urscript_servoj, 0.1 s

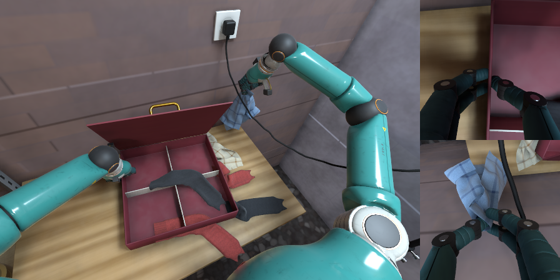R joints 126 77 -64 89 84 -91 -46, 653 -282 1001, 47 -3 -88, 6 100 0, 0, tips 0 -9 145, 12 2 147, -12 1 145. L joints 128 77 -100 107 -98 59 -37, 607 223 787, 37 -5 -93, -16 -99 0, 0, tips 0 7 144, 12 -8 146, -12 -7 146. Torso joints 308. Base. Camera 149 163 1447, 56 -35 -75, -44 -89 8
servoj([2.1947, 1.3355, -1.1099, 1.5479, 1.4591, -1.5896, -0.7984]) # right
rq_move(255) # right
set_thumb([0.000, -0.009, 0.145]) # right
set_index([0.012, 0.002, 0.147]) # right
set_middle([-0.012, 0.001, 0.145]) # right
servoj([2.2315, 1.3390, -1.7448, 1.8652, -1.7100, 1.0222, -0.6443]) # left
rq_move(255) # left
set_thumb([0.000, 0.007, 0.144]) # left
set_index([0.012, -0.008, 0.146]) # left
set_middle([-0.012, -0.007, 0.146]) # left
set_torso([0.308])
set_base([0.000, 0.000, 0.0000])

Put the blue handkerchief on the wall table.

servoj([2.1945, 1.3363, -1.1095, 1.5489, 1.4592, -1.5896, -0.7980]) # right
set_thumb([0.000, 0.006, 0.138]) # right
set_index([0.012, -0.011, 0.141]) # right
set_middle([-0.012, -0.008, 0.141]) # right
servoj([2.2326, 1.3397, -1.7437, 1.8645, -1.7052, 1.0237, -0.6471]) # left
set_thumb([0.000, -0.020, 0.127]) # left
set_index([0.012, 0.017, 0.131]) # left
set_middle([-0.012, 0.018, 0.131]) # left
set_base([0.000, 0.000, -0.0002])
